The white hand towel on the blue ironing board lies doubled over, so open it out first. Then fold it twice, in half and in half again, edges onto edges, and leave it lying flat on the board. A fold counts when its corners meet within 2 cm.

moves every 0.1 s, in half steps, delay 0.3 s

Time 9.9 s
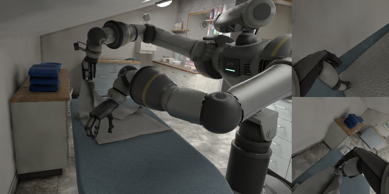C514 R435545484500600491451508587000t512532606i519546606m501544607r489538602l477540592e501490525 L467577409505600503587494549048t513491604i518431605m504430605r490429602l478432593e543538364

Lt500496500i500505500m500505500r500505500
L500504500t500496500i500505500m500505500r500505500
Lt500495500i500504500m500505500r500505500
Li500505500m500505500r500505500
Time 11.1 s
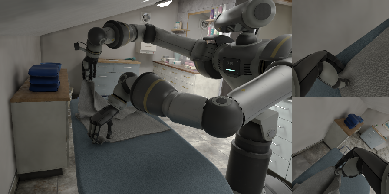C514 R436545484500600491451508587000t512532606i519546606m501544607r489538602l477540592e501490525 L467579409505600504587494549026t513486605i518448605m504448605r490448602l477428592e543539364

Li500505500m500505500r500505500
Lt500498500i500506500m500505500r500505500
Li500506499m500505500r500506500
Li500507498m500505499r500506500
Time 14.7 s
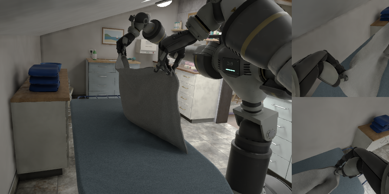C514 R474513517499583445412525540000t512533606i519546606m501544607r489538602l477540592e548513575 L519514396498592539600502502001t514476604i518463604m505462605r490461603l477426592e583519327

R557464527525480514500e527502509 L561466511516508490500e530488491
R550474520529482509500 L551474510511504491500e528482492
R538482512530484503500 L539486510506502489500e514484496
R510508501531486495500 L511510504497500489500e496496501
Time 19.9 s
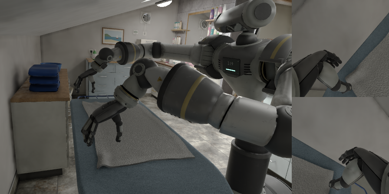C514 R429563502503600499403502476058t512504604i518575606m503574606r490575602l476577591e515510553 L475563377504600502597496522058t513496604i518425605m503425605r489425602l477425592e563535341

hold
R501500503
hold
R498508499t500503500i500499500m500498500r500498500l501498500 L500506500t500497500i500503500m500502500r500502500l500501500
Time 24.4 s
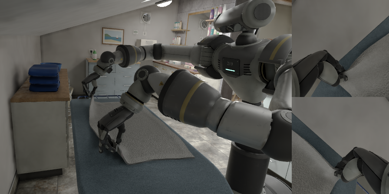C514 R438564504505600501406505466000t512529603i518539605m504540606r490538602l477540592e522511559 L483564379505600502594494534001t512475604i518463604m503461606r489462602l477430592e565535339

R589486531499498502500 L585488529501504492500l500501500
R589520529500496500500 L585520529499504491500e530506484
R584548527500494500500 L581548528496504492500l500501500e534516486
R574566524498494499500 L574564526497504495500
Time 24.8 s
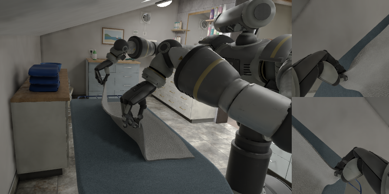C514 R453551509502600501406502466000t512529603i518539605m504540606r490538602l477540592e536511570 L498551384509600503594490532001t512475605i518462604m503461606r489462602l477431592e570532335

R563572520e558514523 L563572520497504495500
R553568517501498498500e546510515 L551570517l500501500
R538554512501498498500e532508510 L538556512
R529540509 L529540509
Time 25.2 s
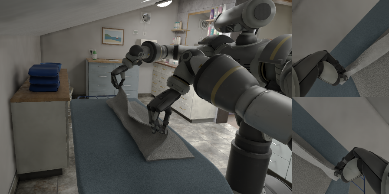C514 R471563515502600500407502463000t512529603i518539605m504540606r490538602l477540592e552513576 L516562390513599501595487530001t512475605i518462604m503461606r489462602l476432592e577537333

R517524507 L515524505l501501500
R506512502 L504510501
hold
R500500500 Ll500501500
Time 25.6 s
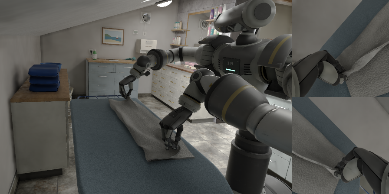C514 R479573518503600500408503462000t512529603i518539605m504540606r490538602l477540592e558514578 L524573392514599500595486529001t512475605i518462604m503461606r489462602l476433592e582542333

hold
hold
R508500507 Ll500501500
R522500517 Lt504468485
R522500516
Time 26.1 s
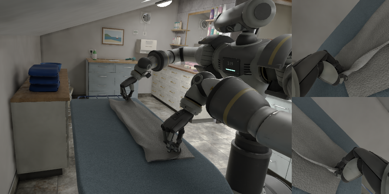C514 R479574518503600501408503462000t512529603i518539605m504540606r490538602l477540592e558514578 L524574392514599500595486529001t512475605i518462604m503461606r489462602l477434592e582542333

Ll500501500
hold
hold
Ll500501500
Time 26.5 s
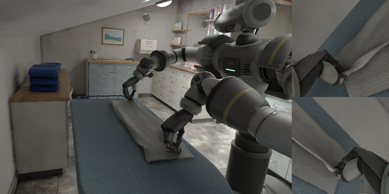C514 R483574520503600501408503462000t512529603i518539605m504540606r490538602l477540592e562514579 L524574392514599500595486529001t512475605i518462604m503461606r489462602l477435592e582542333

hold
Rt503521492i499491496m500496497r499506502l497505502 Lt503474489i499509495m501504496r499495501l500499500
Rt501498501i501514503m498517501r498522503l495519503 Lt501494498i500489502m499484502r498480502l500495501
Rt501475502i501534503m499538501r499534502l499535499 Lt500515500i501470502m500470500r498468501l500490500
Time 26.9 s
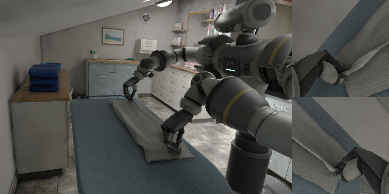C514 R483574520503600501408503462000t512529603i518539605m504540606r490538602l477540592e562514579 L524574392514599500595486529001t512475605i518462604m503461606r489462602l477436592e582542333

Rt500469501i500536501m499538499r500534499l501533497 Lt501521500i502471501m500468500r500471499l499490499
Rt500471500i499525499l503521496 Lt500523500i501477499m500479498r501481498l500494499
Rt500486498i498514497r502511498l502509497 Lt500512500i500487499r501493498l501498499
Rt500495499r501505498l502505498 Lt500504500i500494499r501497499
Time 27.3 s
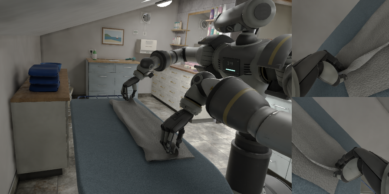C514 R483574520503600501408503462045t513512606i519567608m503571608r488569605l474571593e562514579 L524574392514599500595486529035t512484605i518438607m503435607r488434604l476427592e582542333

Rr501503499 Ll501500500
Ll501501501
hold
Ll500501500
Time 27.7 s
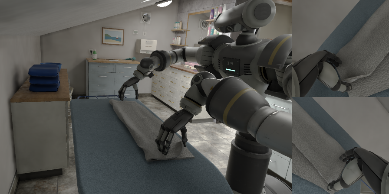C514 R483574520503600501408503462070t513498604i517580605m503581606r489580602l477580590e562514579 L524574392515599500595486529057t512496605i518426605m503426605r489426602l477425591e582542333

Ll499499500
hold
hold
R507500504 L506500502
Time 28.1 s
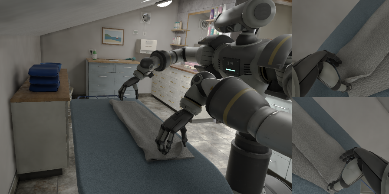C514 R483574520503600501408503462070t513498604i517581605m503581606r490581602l477582589e562514579 L524574392515599500595486529057t513495605i518426605m503426605r489426602l477427592e582542333

R515500507 L513500504
R520498509 L521498507
R523496507 L525496508
R521488507 L521488507
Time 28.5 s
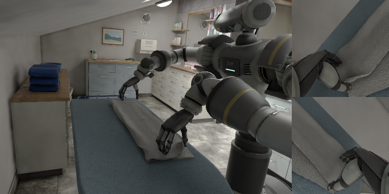C514 R484574521503600501408503462070t513498604i517581605m503581606r490581602l477582589e564514579 L525574393515599500595486529057t513495605i518426605m503426605r489426602l476425592e583542333

R515480505 L515480505
R507472504 L508472501
R501464503500504500500 L504464495
R492452498497518495500 L499448479500502494500
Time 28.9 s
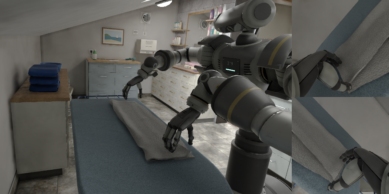C514 R488571522503600500408503462070t513498604i517581605m503581606r490581602l477582589e569514580 L529571394514599500595486529057t513495605i518426605m503426605r489426602l476425592e583541332

R483440494497536491500e472506497 L496430461499504489500
R477450493497552491500 L492424439499508483500
R475472494495560490500 L493428418499510477500
R477488495495564490500 L496438402500512475500e543446476
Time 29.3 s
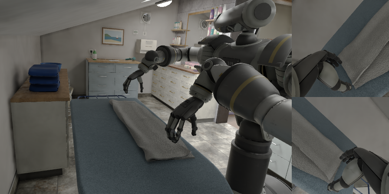C514 R487561522506600498403505475070t513498604i517581605m503581606r490581602l477582589e567514580 L530560389518598499594483528057t513495605i518426605m503426605r489426602l476425592e583535330

R478496495494566492500 L501450393500516479500
R481504494494566494500 L511462388501518490500
R483508494496566494500 L523472388500518500500
R484510497497566497500 L535482390502518513500
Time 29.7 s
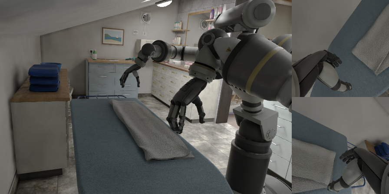C514 R482557521510599490403512522070t513498604i517581605m503581605r490581602l477582589e556513578 L529546369534594497592467519057t513495605i518426605m503426605r489426602l476425592e592524325

R486510498499564497500 L545490393505518523500
R490514497501564496500 L545504407505516523500
R490518497503566497500 L534518427505510518500
R487532496505560497500 L518518456503506511500
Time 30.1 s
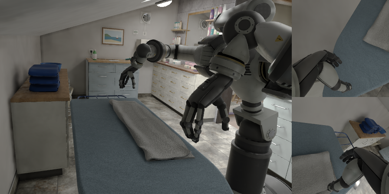C514 R479559520507598483425516565070t513498604i517581605m503581606r490581602l477582589e544512574 L536542345526596495596474505057t513495605i518426605m503426605r489426602l476425592e618517322

R487544496505550497500 L506508481
R492536498503532497500 L501502498499500502500
R498516499
hold
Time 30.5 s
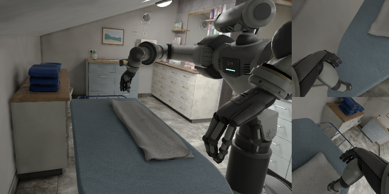C514 R476566519502599484461515591070t513498604i517581605m503581606r490581602l477582589e533513567 L540544334517598496599483500057t513495605i518426605m503426605r489426602l476425592e632510325

hold
hold
L500500500
R502500494500498500500t500498500i500502500m500502500r500502500l500502499
